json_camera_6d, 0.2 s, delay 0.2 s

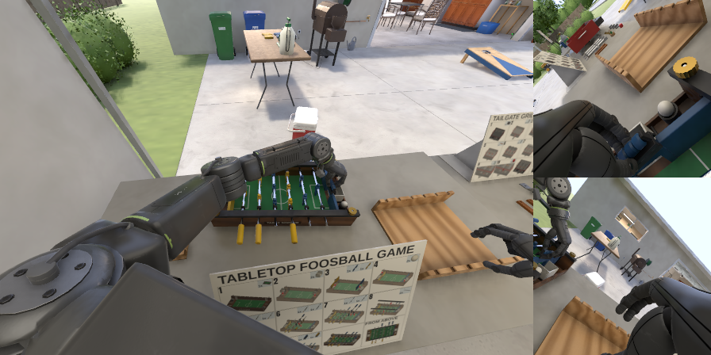R 472 156 384, 1 30 95, 2 -95 30, 46, tips 13 10 104, 20 68 105, 5 69 105, -8 34 55, -18 32 50. L 247 26 669, 0 67 74, -100 2 -1, 9, tips 12 -28 104, 20 -49 105, 6 -50 105, -8 -36 47, -18 -35 43. Base. Camera 609, 0 -66 -75
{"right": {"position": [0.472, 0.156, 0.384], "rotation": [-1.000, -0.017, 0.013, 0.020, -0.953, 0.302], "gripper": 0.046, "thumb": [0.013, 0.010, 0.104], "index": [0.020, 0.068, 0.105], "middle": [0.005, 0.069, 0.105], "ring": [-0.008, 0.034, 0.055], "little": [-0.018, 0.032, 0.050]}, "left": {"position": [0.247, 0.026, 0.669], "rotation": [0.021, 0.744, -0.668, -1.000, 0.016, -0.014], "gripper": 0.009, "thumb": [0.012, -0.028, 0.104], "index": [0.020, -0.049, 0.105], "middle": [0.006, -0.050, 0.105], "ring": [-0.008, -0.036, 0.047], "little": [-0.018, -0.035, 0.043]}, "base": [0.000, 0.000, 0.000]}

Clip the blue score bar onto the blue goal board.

{"right": {"position": [0.472, 0.156, 0.384], "rotation": [-1.000, -0.017, 0.013, 0.020, -0.953, 0.303], "gripper": 0.046, "thumb": [0.013, 0.010, 0.104], "index": [0.020, 0.069, 0.105], "middle": [0.005, 0.069, 0.105], "ring": [-0.008, 0.034, 0.056], "little": [-0.017, 0.032, 0.050]}, "left": {"position": [0.246, 0.030, 0.672], "rotation": [0.021, 0.744, -0.668, -1.000, 0.015, -0.015], "gripper": 0.000, "thumb": [0.013, -0.037, 0.102], "index": [0.019, -0.046, 0.104], "middle": [0.005, -0.044, 0.102], "ring": [-0.009, -0.036, 0.047], "little": [-0.018, -0.034, 0.044]}, "base": [0.000, 0.000, 0.000]}
